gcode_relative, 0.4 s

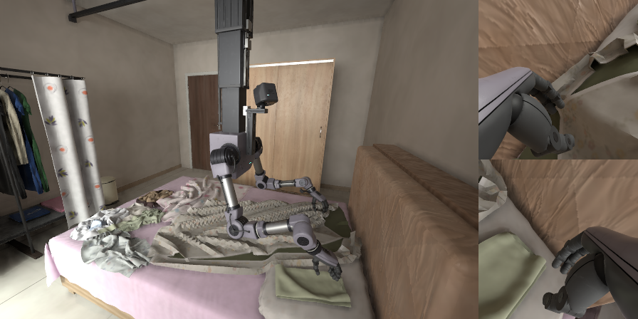R 559 -288 710, 4 1 -100, 91 41 4, 39, tips 15 20 124, 23 74 125, 5 74 125, -13 74 122, -34 74 109. L 513 328 677, 14 -6 -99, -92 36 -15, 41, tips 15 -19 125, 23 -74 126, 5 -75 125, -13 -75 121, -34 -76 109. Base. Camera 507 -1071 1380, -39 88 -25, 91 41 1

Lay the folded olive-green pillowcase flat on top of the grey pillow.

T1 G91 G1 X-13.1 Y-16.4 Z10.3 A0.0 B-0.6 C1.2 S38.7
T2 G91 G1 X0.0 Y0.0 Z0.0 A0.0 B0.0 C0.0 S40.6
